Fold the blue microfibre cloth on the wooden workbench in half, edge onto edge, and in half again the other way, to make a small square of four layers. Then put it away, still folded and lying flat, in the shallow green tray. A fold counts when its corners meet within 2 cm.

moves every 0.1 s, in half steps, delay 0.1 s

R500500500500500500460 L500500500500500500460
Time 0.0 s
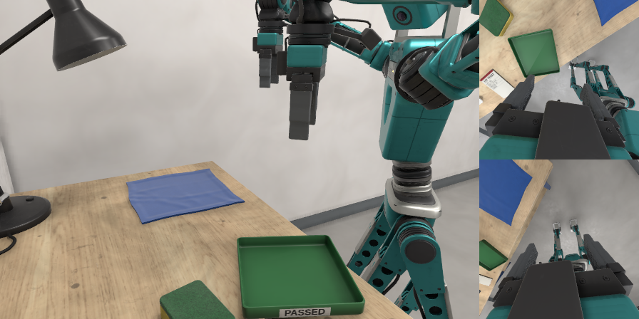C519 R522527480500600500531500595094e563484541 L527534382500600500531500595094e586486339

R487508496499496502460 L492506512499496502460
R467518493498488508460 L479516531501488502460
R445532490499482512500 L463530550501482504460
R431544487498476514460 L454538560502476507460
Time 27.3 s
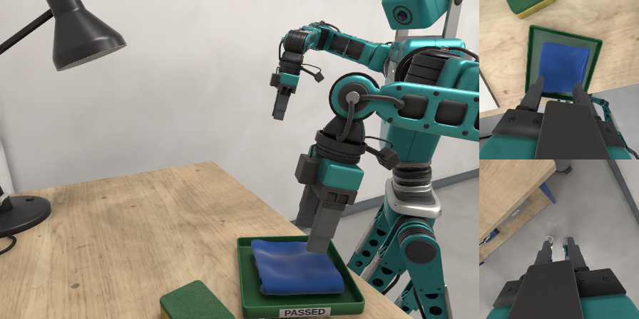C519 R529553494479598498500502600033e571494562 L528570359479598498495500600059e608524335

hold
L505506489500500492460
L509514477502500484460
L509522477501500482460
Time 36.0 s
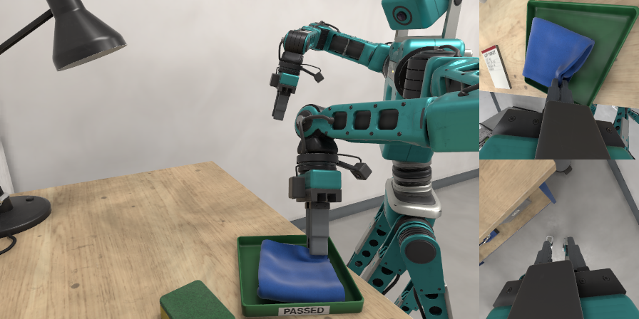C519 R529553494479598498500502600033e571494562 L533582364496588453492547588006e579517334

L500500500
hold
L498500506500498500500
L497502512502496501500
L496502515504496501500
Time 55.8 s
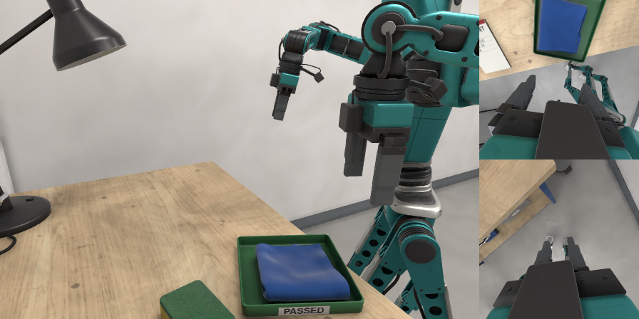C519 R529553494479598498500502600033e571494562 L548551361500600501495499600089e616509337

hold
hold
hold
hold
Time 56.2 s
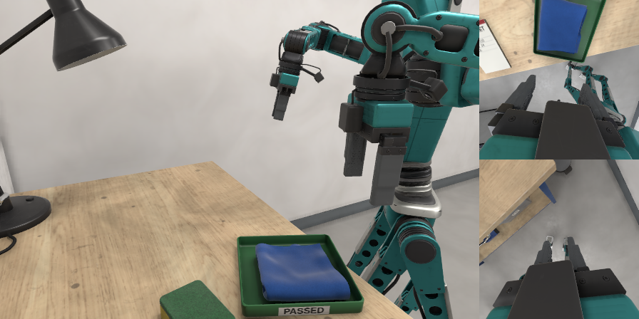C519 R529553494479598498500502600033e571494562 L548551361500600501495499600089e616509337

done
